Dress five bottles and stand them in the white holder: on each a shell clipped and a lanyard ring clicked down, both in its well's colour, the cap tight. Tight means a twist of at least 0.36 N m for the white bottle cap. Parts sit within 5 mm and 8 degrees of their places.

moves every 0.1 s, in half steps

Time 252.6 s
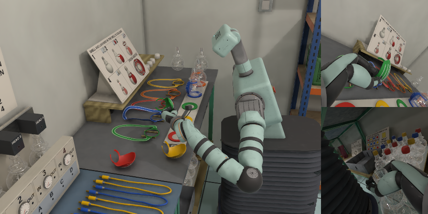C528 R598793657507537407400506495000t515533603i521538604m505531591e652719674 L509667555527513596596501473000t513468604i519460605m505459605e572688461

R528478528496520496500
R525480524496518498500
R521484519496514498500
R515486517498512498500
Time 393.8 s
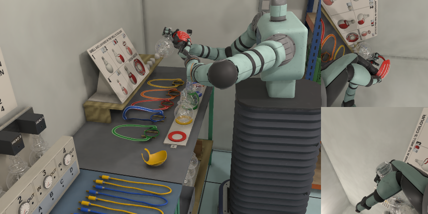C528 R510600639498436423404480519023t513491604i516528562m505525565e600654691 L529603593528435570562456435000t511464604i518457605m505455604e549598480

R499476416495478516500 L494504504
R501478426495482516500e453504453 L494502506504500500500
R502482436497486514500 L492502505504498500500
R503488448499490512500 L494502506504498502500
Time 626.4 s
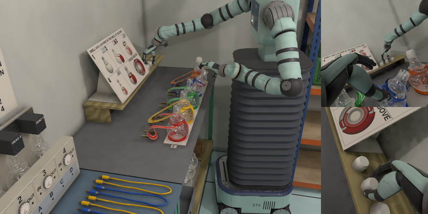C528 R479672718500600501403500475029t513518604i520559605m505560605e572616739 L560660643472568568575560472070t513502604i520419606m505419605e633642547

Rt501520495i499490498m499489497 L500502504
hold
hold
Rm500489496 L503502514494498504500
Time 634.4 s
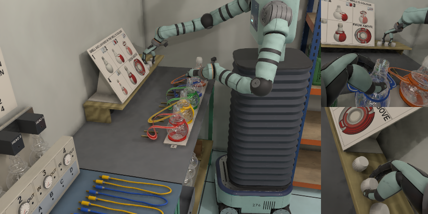C528 R479672718500600501403500475028t513518604i520558605m505559605e572616739 L544670655510558581599505485031t515483604i520440605m505438605e605644556

L504502500506492492500
L502502498508492493500
L502502498508490493500
L504502500506490494500
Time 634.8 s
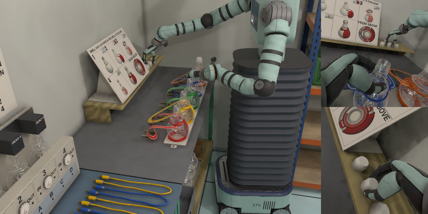C528 R479672718500600500403500475028t513518604i520558605m505559605e572616739 L544670655507552585600500491031t514483604i520440606m506438605e610647558

L504502500502494496500
hold
hold
L502498500
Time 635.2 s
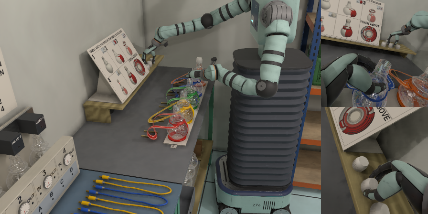C528 R479672718500600500403500475028t513518604i520558605m505559605e572616739 L544670655506551586600499494031t514483604i521440606m506438604e612648559

L502494500
L502494500504498500500
L502496500508496501500t500484496i499508498
L502498500510496501500
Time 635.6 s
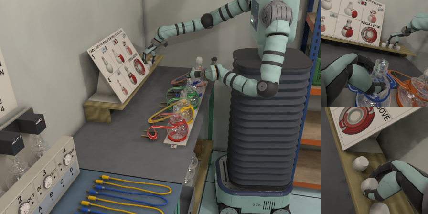C528 R479672718500600501403500475028t513518604i520558605m505559605e572616739 L544670655505549587600499495031t515483604i520440605m505438605e613648559

L502500500510496501500
L502504500
L502506500
L502506502
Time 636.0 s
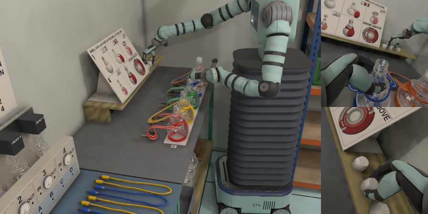C528 R479672718500600501403500475028t513518604i520558605m505559605e572616739 L544671655503545589600500497031t514483604i520440605m505438605e615649560

L502506502
L502506500t498485496
L502508500
hold
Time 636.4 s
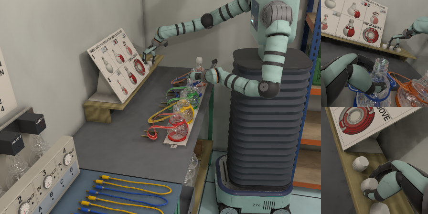C528 R479672718500600501403500475028t513518604i520558605m505559605e572616739 L544671655503544590600500497031t515482604i521439605m506438605e614649560

hold
hold
L504500504
L504496504
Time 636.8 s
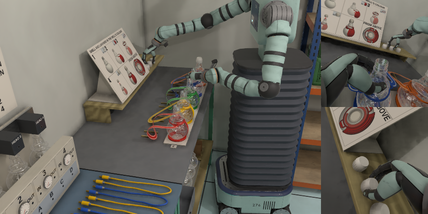C528 R479672718500600501403500475028t513518604i520558605m505559605e572616739 L544671655503545589600500497031t515482604i520439605m506438605e614649560

L504496502496500502500
L504494500492500505500
L504494500492500507500
L502496500492500507500
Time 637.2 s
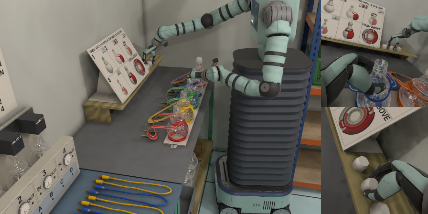C528 R479672718500600500403500475028t513518604i520558605m505559605e572616739 L544670655501549587600504497031t513483604i520440605m505438605e616650561

Rt501520494i498490497m500491497 L502494500490500507500
L502494500490500507500
hold
L502496500498500502500
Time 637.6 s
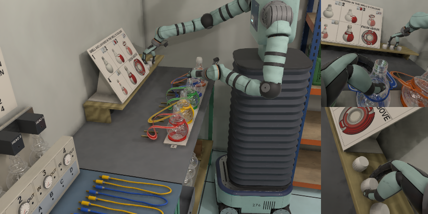C528 R479672718500600500403500475028t513518604i520557605m505559605e572616739 L544670655499554584600507497031t512483604i520440605m505438605e617650562

hold
hold
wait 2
L502498502
hold
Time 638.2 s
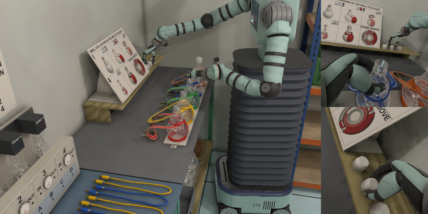C528 R479672718500600500403500475028t513518604i520557605m505559605e572616739 L544670655499555584600507497031t512483604i520440605m505438605e617650562

L502498502
hold
hold
hold
L500498500498500496500
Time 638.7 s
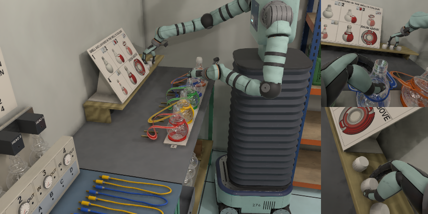C528 R479672718500600500403500475028t513518604i520557605m505559605e572616739 L544670655499555584600507497031t512483604i520440605m505438605e617651562

L500498500494500494500
L500500500496500496500
L500502500
Rt500521495m500491498 L502504500
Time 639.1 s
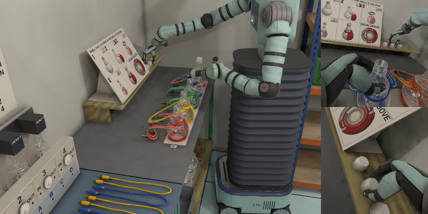C528 R479672718500600500403500475028t513518604i520557605m505559605e572616739 L544671655500556583600504497031t512483604i520440605m505438605e616650562

L502504500
L502504500
hold
hold
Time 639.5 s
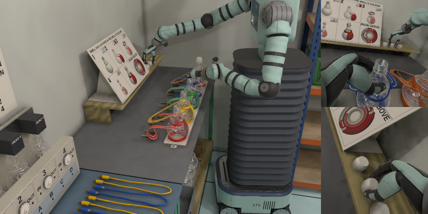C528 R479672718500600500403500475028t512518604i520557605m506560606e572616739 L544671655500556583600504497031t513483604i520440605m506438605e616650562

R502466500 Lt500492499i499504499m500504499
R504432498500496500500 L502502498t499500500i500501500m500501500
R519426487498478504500 Lt500501500i500499500m500499500
R540436474498460508500 Lt499501500i500498500m500498500
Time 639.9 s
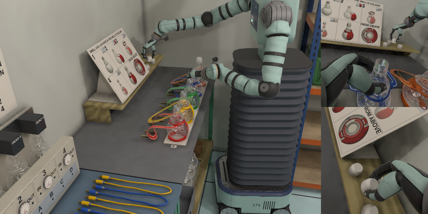C528 R481661717498600500405499468028t511518604i520557605m506560606e574614744 L544671655500556583600504497034t513484604i521439605m506437605e616650562

R563454460499446512500t503520494i499491497m499490496 Lt499502500i500498500m500498500
R582470445499440512500 L502498496498502500500t499502500i500498500m500498500
R586478437501438512500 L501490488496506502500t499509500i499490500m499491500
R582480433503436514500 L499482478494508504500t500513500i499485500m499484500
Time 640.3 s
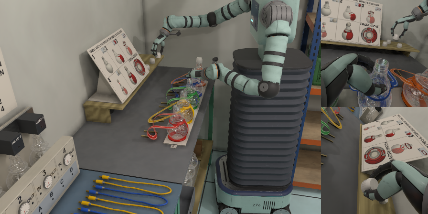C528 R496654706489599499428491432028t512518604i520558605m505560606e583617754 L544671654502558582600505494041t513487604i521435605m506433605e614649560

R581480429503436514500 L496478472494510504500t500514500i499485500m499486500e467466456
R579478429503436512500 L496478470494512506500m500493500e463462454
R577476429501436512500 L498476472494512506500i500497500e467460456
R575474429501438512500 L498478474492510503500
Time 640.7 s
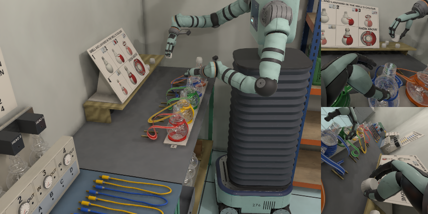C528 R513649691479598494469487406028t512519604i520558605m505560606e586619757 L543666648506562578599508486068t513501604i520420606m505420605e607641550

R577472429503438514500 L499486484496506504500
R579472429503436514500
R579472429503436512500 L502496500500500500500
R580474431503438512500 L502496500
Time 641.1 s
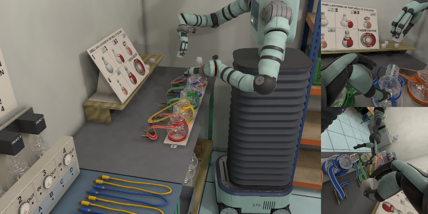C528 R530644675473595486517490402028t512519604i520558605m505560606e584619755 L543665646507564577598509483068t513501604i520421606m506420605e605638548

R576482437501440512500
R570490444501444512500
R557500455501450512500
R544512467499458510500
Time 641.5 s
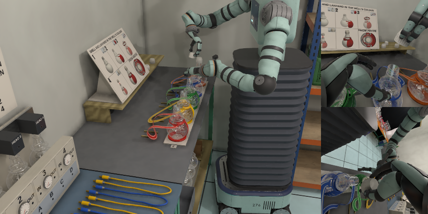C528 R544642663471593476556496417028t512519604i520558605m505560606e580619749 L543665645507564577598509483068t513501604i520421606m506420605e605638548

R527526482498468506500
R512536493500478504500
R506540498500488502500
R504536500
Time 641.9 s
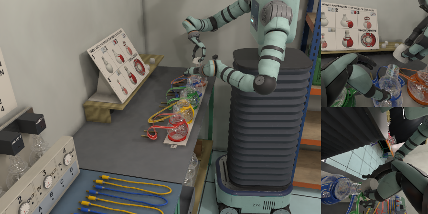C528 R548650660473591470570498429027t512519604i520558605m505560606e581623746 L543665645507564577598509483068t513501604i520421606m506420605e605638548

R504520502
hold
R502498500
Rt503520495i499491498m500489497
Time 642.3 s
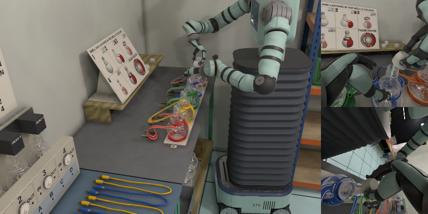C528 R548653660473591470570498429027t512519604i520558605m505560606e582624746 L543665645507564577598509483068t513501604i520421606m506420605e605638548

hold
hold
R502498502
hold
hold
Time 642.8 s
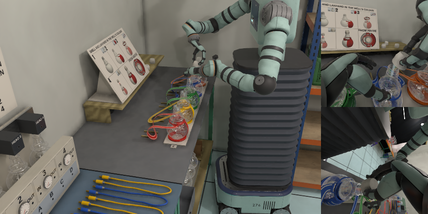C528 R548653660473591470570498429028t513519604i520558605m505560606e582624746 L543665645507564577598509483068t513501604i520421606m506420605e605638548

hold
R504496506
R503498510
R502506506
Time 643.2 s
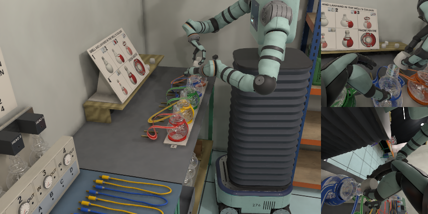C528 R548653661473591470570498429028t513519604i520558605m505560606e583624747 L543665645507564577598509483068t513501604i520421606m506420605e605638548

R498514498
R495510492
R491502487 L502500502
R489498485 L503506512
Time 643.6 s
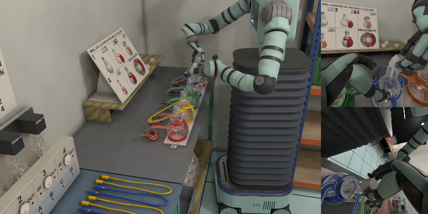C528 R547655659473591470570497429028t513519604i520558605m505560606e582625744 L543665646507564577598509483068t513501604i520421606m506420605e605639548

R491496487 L505514522
R495498492 L504516524
R498500496502500500500 L506516524
R498498496511500491500 L506514524
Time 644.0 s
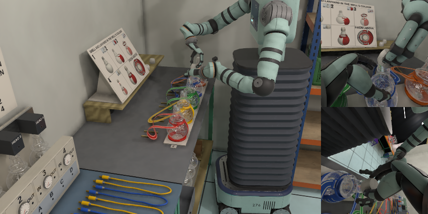C528 R545656657474592472570498429027t513519604i520558605m505560606e580625742 L544669651507564577598509483068t513501604i520421606m506420605e606643553

R496496494521500481500 L505512520
R494498494525500478500 L503512516
R495498492526502476500 L501508512
R494498494528502476500 L501506508
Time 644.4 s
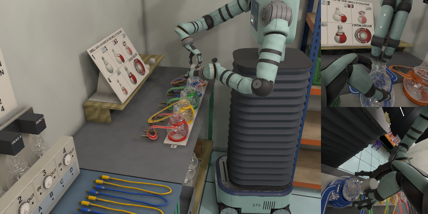C528 R544656656492599490570499428027t513519604i520558605m505560606e572617735 L544672655507564577598509483068t513501604i520421606m506420605e606645557

R498500498525500478500 L503502508
R504500502515500487500t501520494m500489496 L504500506
R510500507
hold
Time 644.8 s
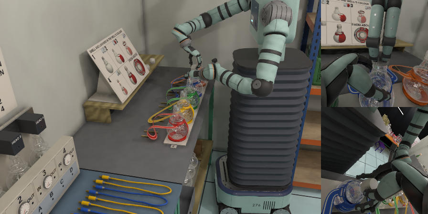C528 R544657657500600500570500428027t513519604i520558605m505560606e568612730 L544673655507564577598509483068t513501604i520421606m506420605e607646558

R504498504
hold
hold
R502498500 Lt500495500i500502499m500503500
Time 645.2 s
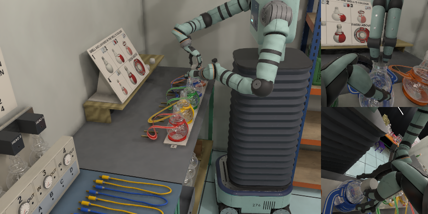C528 R544657657500600500570500428027t513519604i520558605m505560606e568612731 L544673655507564577598509483068t513501604i520421606m506420605e607646558

R502500500 Lt500493500i500504499m500505500
R502502502 Li500504500m500505500
R504502502 Lt500494500i500506500m500505500
R504502500 Lt500499500i500507500m500505500
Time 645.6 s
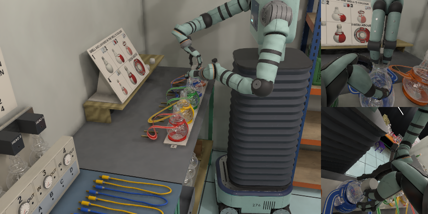C528 R545658657500600500570500428027t513519604i520558605m505560606e568613731 L544673655507564577598509483057t513495604i520427605m506426605e607646558

R502504500500506500500t500521494 Lm500505500
R502504500500544500500 Li500505500m500499500
R502504502502584500500e537532556 Li500505500m500499500
R504506502500602500500 Li500505500
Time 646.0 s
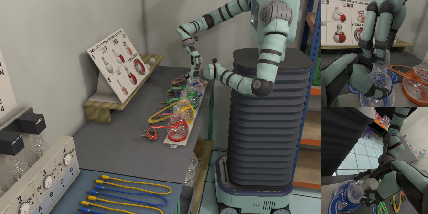C528 R545658657500600501533501406027t511519604i520557605m505560605e572616737 L544673655507564577598509483053t513495604i520433605m506426605e607646558

R504504500500606500500 Li500505500
R504504500500606500500e538526538 Li500505500
R502504498500604502500 Lt500498500i500499500
R502506498500604502500e532546496 Lt500489500i500503500m500504500
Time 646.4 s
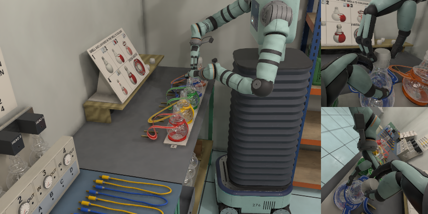C528 R545658657500600501455501411027t510519604i520557605m505560605e579621745 L544673656507564577598509483052t513495604i520435605m506426605e606646558

R502506498500604502500t504521494m500488496 Lt500481499i499507499m500508499
R502504498500606502500 Lt500480499i499508499m499509499
R502504498500606502500e527566424 Lt500483498i499508499
R502504498500606500500 Lt500482497m499507499
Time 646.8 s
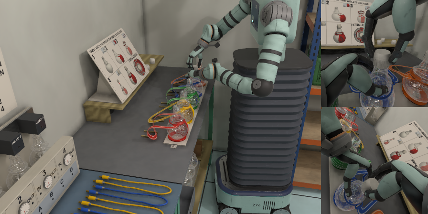C528 R545658656500600499404500470027t511519604i520557605m506560605e585634735 L544673656508564577598509483044t514490605i520437605m505430605e606646558

R502504498502600500500 Lt500481497i499508498
R504504498502562502500 Lt500480497i499509498m500507499
R504504498t505520494
R504504500502504500500
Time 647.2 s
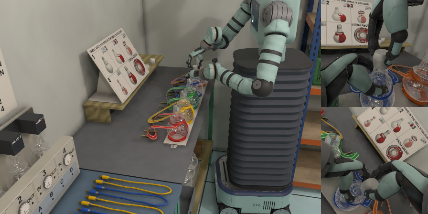C528 R545658656499600500400499507027t511519604i520557605m506560605e591643720 L544673655507564577598509483043t514490605i520438605m506430605e606646558

hold
hold
R500498500500500500500
hold
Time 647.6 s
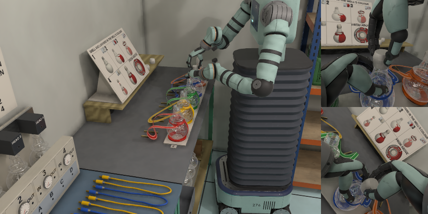C528 R544658656499600500400499508027t512519604i520558605m505560605e592643719 L544673655508564577598509483043t514490605i520438605m506430605e606646558

hold
hold
R502498502
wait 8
R504500500500498500500t502512498i499494499m500493499
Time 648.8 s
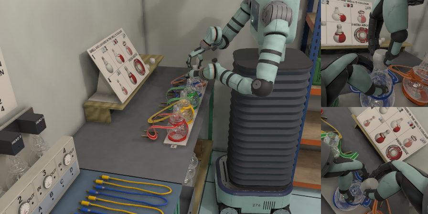C528 R544658656499600500400499508027t513519604i520558605m505560605e591643719 L544673655508564577598509483043t514490605i520438605m506430605e606646558

R504504500500496498500t500501500i500499500m500499500
R504504500t500499500i500501500m500501500
Rt500499500i500502500m500502500
R504504500500500500500t500498500i500502500m500502500
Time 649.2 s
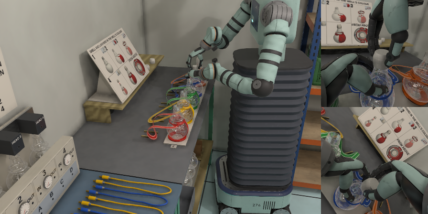C528 R545658656500600500400500506031t512518604i521560605m505563605e591643720 L544673655507564577598509483043t514490605i520438605m506430605e606646558

R502502500500494500500t500497500i500502500m500502500
R500498502500464500500t500492500i500508500m500507500
R500496504500430500500i499509500m500508500
R500496506498414500500i499507500m500505500
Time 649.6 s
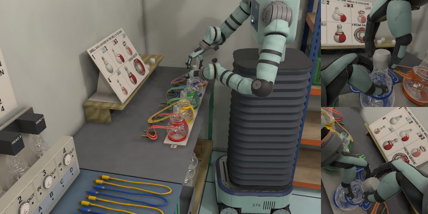C528 R545659656500600501402500479043t512512604i520567605m505569606e586637730 L544673655507564577598509483043t514490605i520438605m506430605e606646558

R500496504498410498500m500501500
R502496502498410498500
R502496500498410498500m500499500
R502496500498408500500
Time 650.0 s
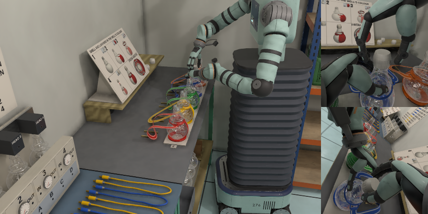C528 R545659656500600501432501427048t512510604i520569605m505570606e581624744 L544673655507564577598509483043t514490605i520438605m506430605e606646558

R502494502498408500500e475456514
R500494502498410498500
R500496500498410498500
R500496500498410498500e470482462
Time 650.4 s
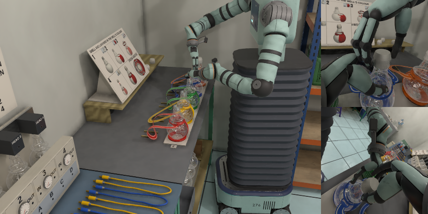C528 R545659657499600501503501400047t512509604i520570605m505569606e575616744 L544673655507564577598509483043t514490605i520438605m506430605e606646558

R502496498498408498500
R502496498500408498500
R502496500500416500500
R502496500500448500500
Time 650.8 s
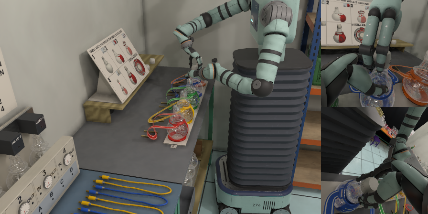C528 R545659656500600500565500424047t512509604i520570605m505569606e568612732 L544673655507564577598509483043t514490605i520438605m506430605e607646558

R502496500500482500500
hold
hold
R502498500500502500500t500503500i500498500m500497500 Lt500479496m499508499
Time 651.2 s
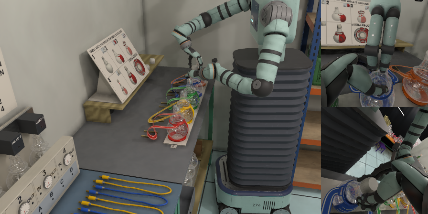C528 R545659656500600499571500429047t512509604i520570605m505569606e567612730 L544673655507564577598509483043t514490605i520438605m506430605e607646558

R502498500500504500500t500505500i500495500m500495500 Lt500478496
Rt500505500m500495500 Li499509498
Rt500505500i500495500m500495500
Rt500499500i500495500m500494500 Lt500478495
